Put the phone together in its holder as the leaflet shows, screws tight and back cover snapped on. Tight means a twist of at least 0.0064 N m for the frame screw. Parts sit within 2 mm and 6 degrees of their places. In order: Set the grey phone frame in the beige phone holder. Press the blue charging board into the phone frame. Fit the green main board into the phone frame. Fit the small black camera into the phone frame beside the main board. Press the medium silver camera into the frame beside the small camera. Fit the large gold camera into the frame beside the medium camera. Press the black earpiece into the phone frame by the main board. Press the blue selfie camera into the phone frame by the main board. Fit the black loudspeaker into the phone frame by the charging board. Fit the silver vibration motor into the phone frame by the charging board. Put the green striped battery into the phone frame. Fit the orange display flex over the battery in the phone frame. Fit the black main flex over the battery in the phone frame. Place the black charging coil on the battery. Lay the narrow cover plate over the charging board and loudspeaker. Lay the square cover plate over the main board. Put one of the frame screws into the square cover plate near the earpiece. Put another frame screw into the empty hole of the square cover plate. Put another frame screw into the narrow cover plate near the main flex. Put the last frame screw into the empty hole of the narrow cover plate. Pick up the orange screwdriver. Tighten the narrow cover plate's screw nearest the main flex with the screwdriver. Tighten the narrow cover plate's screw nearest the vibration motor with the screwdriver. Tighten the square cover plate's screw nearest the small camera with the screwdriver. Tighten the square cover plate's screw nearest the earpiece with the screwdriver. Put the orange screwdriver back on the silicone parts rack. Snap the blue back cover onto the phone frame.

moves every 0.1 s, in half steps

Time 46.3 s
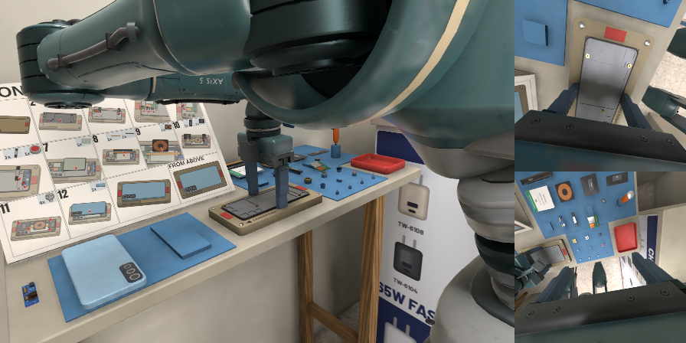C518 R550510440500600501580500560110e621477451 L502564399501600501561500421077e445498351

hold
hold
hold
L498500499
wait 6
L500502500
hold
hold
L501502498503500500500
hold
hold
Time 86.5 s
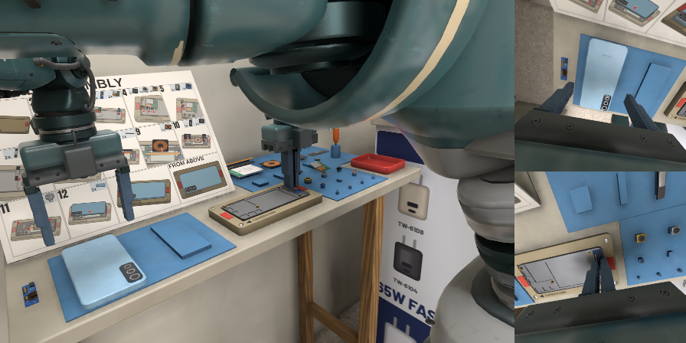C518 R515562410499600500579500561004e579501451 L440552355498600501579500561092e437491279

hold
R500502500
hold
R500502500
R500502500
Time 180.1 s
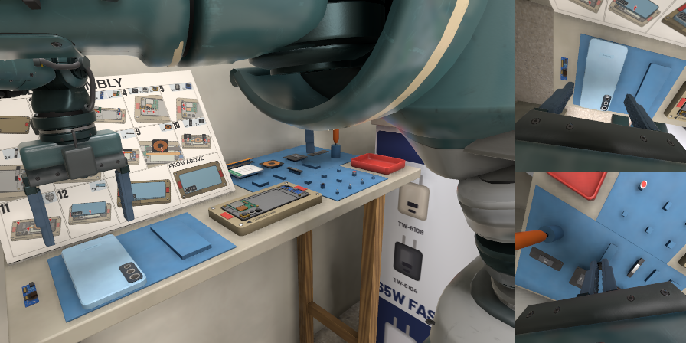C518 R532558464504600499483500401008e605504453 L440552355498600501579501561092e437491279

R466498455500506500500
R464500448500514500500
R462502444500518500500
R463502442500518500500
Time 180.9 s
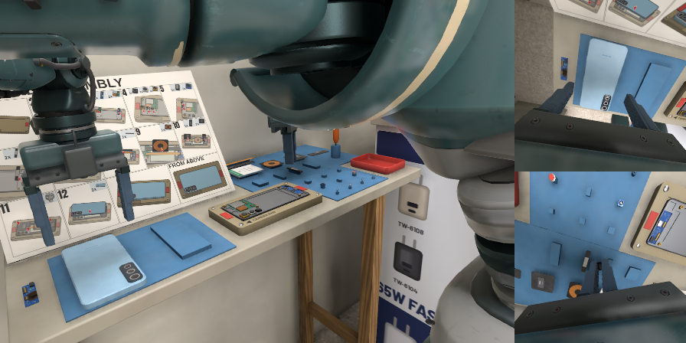C518 R516558440504600498461500408008e591507452 L440552355498600501579501561092e437491279

R463500445500518500500
R465502446500518500500
R465502446498518499500
R463500445498518499500
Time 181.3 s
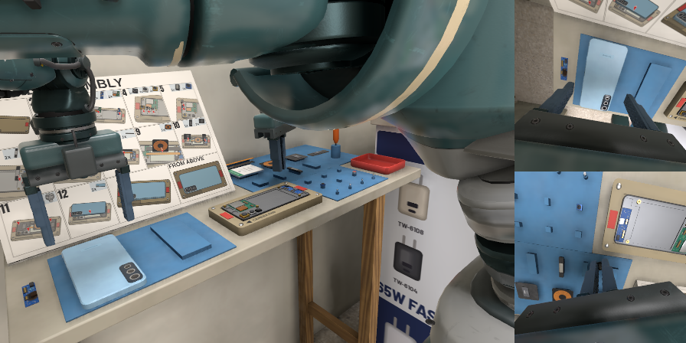C518 R509558429504600498449500414008e581509449 L440552355498600501579501561092e437491279

R462500444499518502500
R462500444502518501500
R463500445500518500500
R462500447500518500500
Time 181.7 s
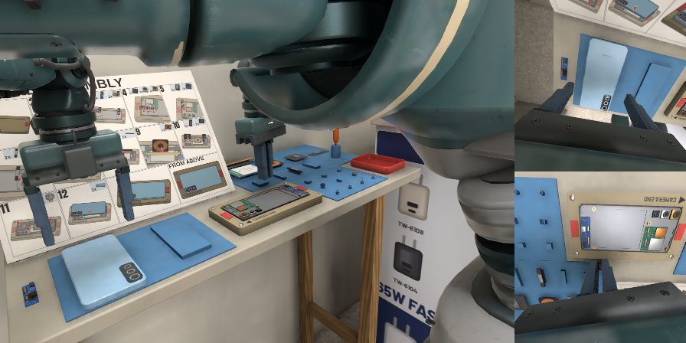C518 R501558417504600497438500422008e570510445 L440552355498600501579501561092e437491279

R463500445499518502500
R463500442500518500500
R465500444500518500500
R465502444500518500500
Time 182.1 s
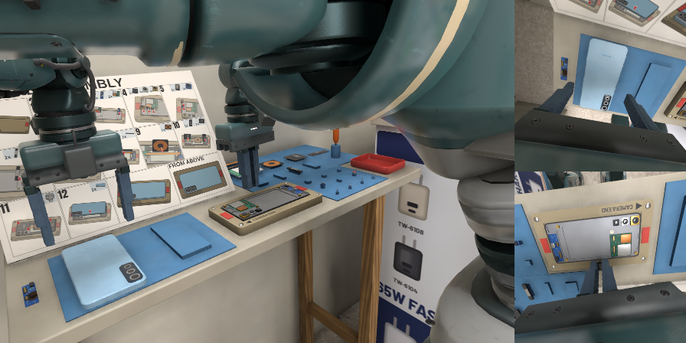C518 R493558405503600497428500431008e560512439 L440552355498600501579501561092e437491279

R463502445499518502500
R465504446499518502500
R474504461
R483504472
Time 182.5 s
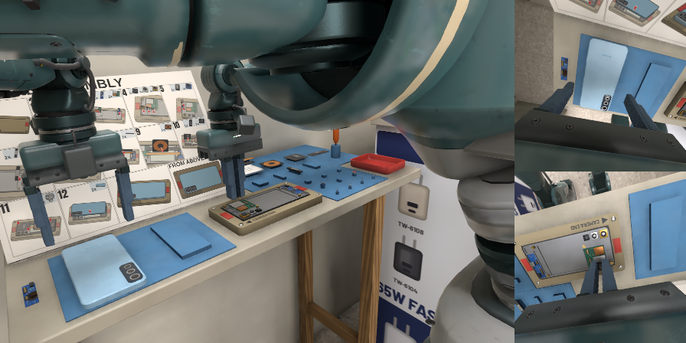C518 R487559396502600496421499438008e552513433 L440552354498600501579501561092e437491279

R487504480
R488506483500500500500
R491506488
R496506495
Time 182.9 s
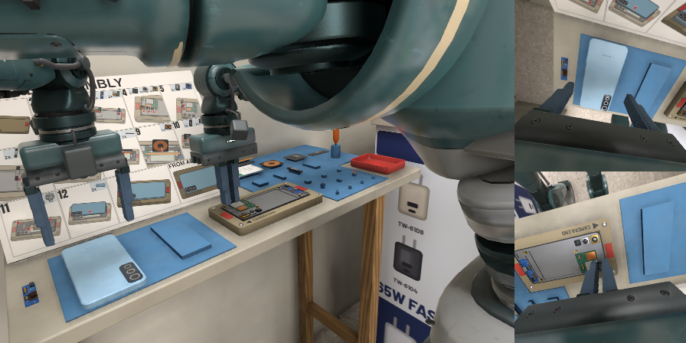C518 R485560393503600496421500438008e549513430 L440552355498600501579500561092e437491279

R498506496
R498506496
R500506497
R500504500
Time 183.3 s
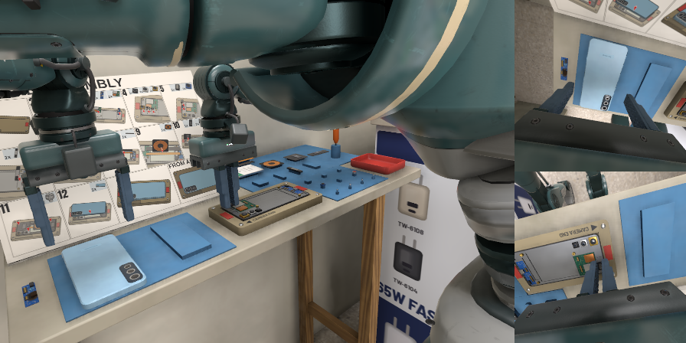C518 R485561392503600496421500438008e549513429 L440552355499600501579500561092e437491279

hold
hold
R502502501
hold
R500500500
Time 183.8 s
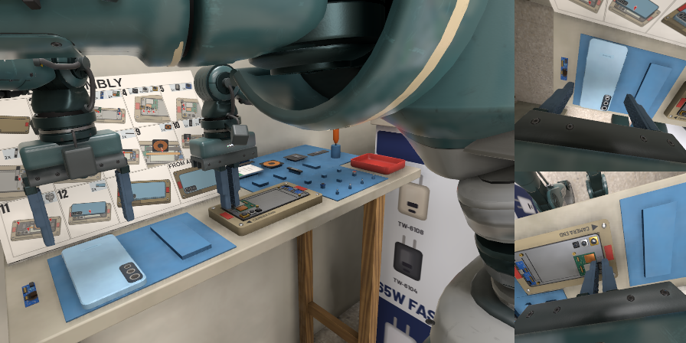C518 R485562392502600496421499438008e549514429 L440552355498600501579500561092e437491279

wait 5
R498502499
hold
R498502499
R498502499500502500500
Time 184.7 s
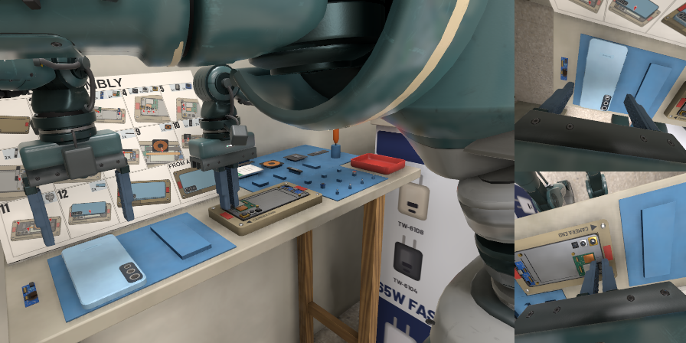C518 R485562392502600496421499438008e549514429 L440552355498600501579500561092e437491279

hold
R499502502
hold
hold
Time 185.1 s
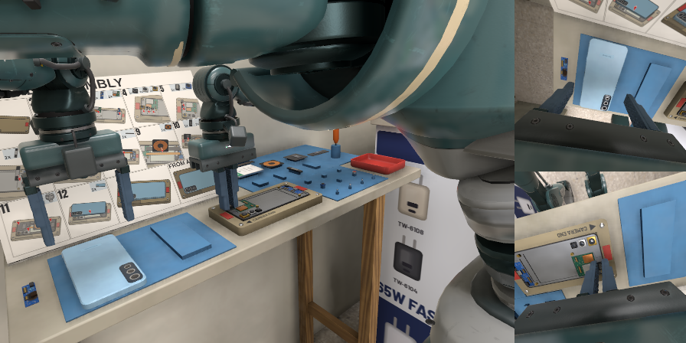C518 R484562392502600496421499439008e549514429 L440552355498600501579500561092e437491279

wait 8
R501502498
hold
hold
hold
hold
R499502502
hold
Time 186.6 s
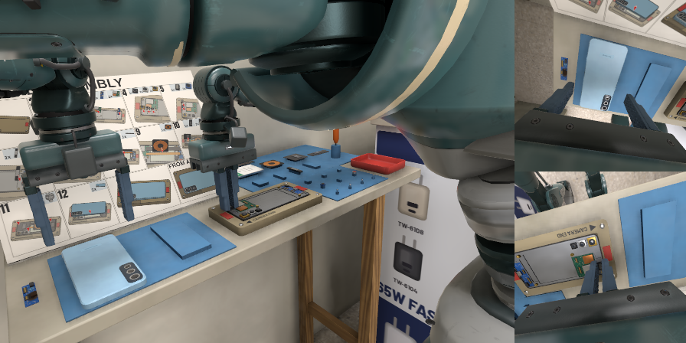C518 R484563392502600496421499439008e549514429 L440552355498600501579500561092e437491279

R500500500
hold
hold
hold
hold
hold
hold
hold
hold
R502500501
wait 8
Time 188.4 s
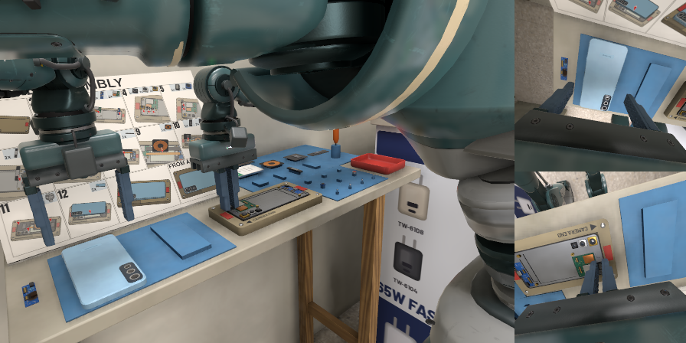C518 R485563392502600496421499439008e549514429 L440552355498600501579500561092e437491279

R500500500500500500505
hold
hold
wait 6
R500498500
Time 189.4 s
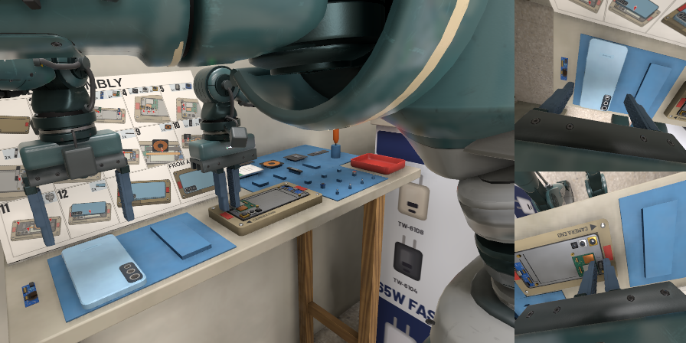C518 R485563392502600496421499439013e549514429 L440552355498600501579500561092e437491279

R500496500
R500496500
R500496500
R500494500
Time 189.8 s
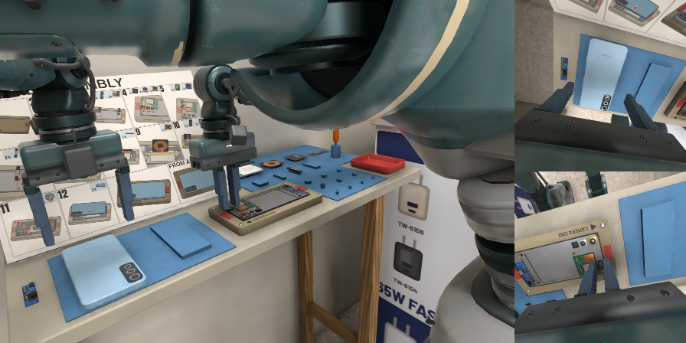C518 R485562392502600496421499439013e549514429 L440552355498600501579500561092e437491279

hold
hold
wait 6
R498500499500500500487
R500500497502500501500
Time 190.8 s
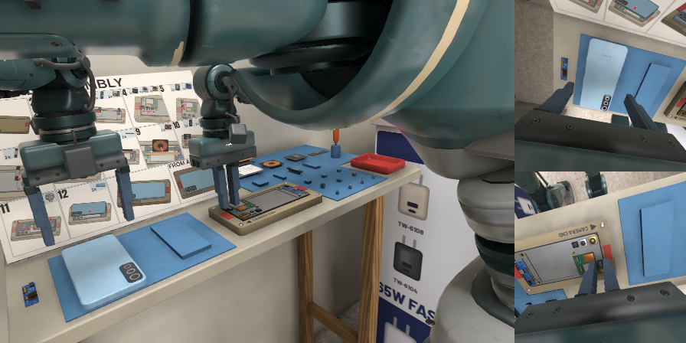C518 R484561392502600496421499439008e549513429 L440552355498600501579500561092e437491279

R500500497503500502500
R500500497503500502500
R497500498503500502500
R498500496503500502500
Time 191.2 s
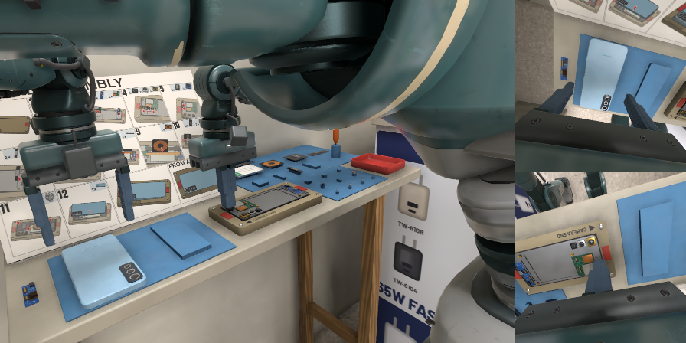C518 R484561391500600499421500439000e548513429 L440552355498600501579500561092e437491279

hold
R500502500
hold
hold
R500502500
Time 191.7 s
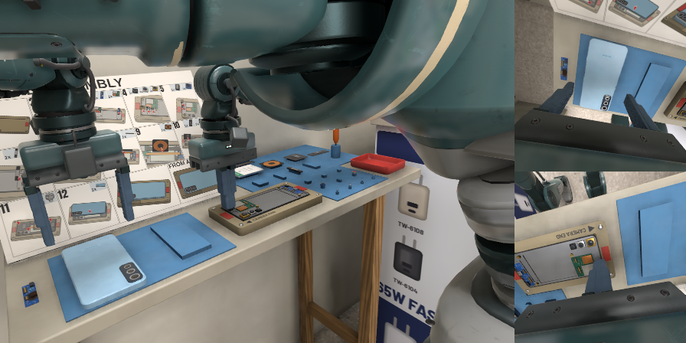C518 R484562391500600499421500439000e548513429 L440552355498600501579500561092e437491279

hold
R500502500
R500502500
hold
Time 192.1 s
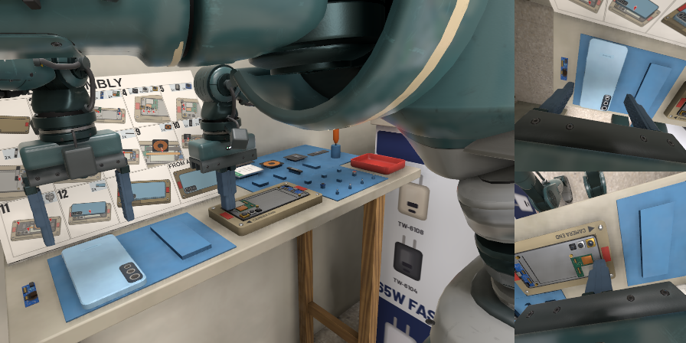C518 R484562391500600499421500439000e548513429 L440552355498600501579500561092e437491279

R500502500
R500502500
R500502500
R500504500
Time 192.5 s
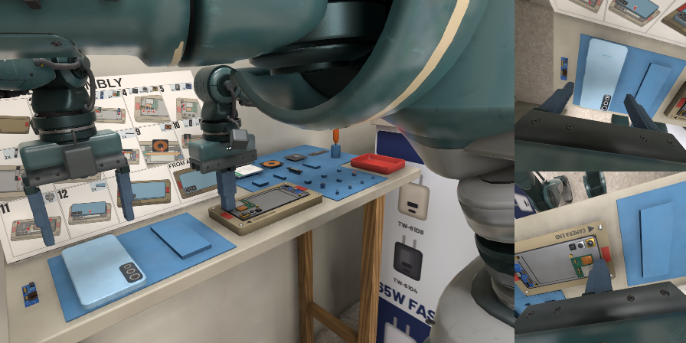C518 R484562391500600499421500439000e548514429 L440552355498600501579500561092e437491279

hold
hold
R500504500
hold
R500506500
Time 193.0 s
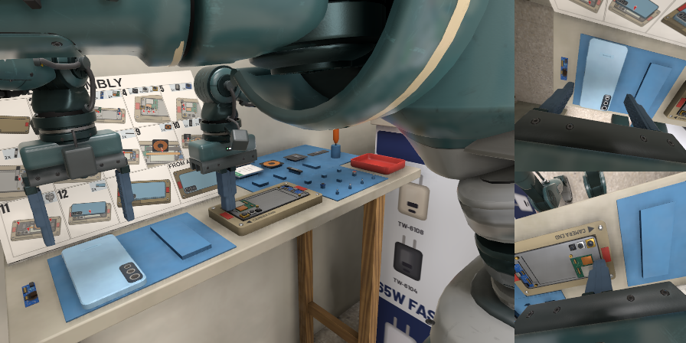C518 R484562391500600499421500439000e548514429 L440552354498600501579501561092e437491279

hold
R499506502
hold
R499508502
hold
R499500502
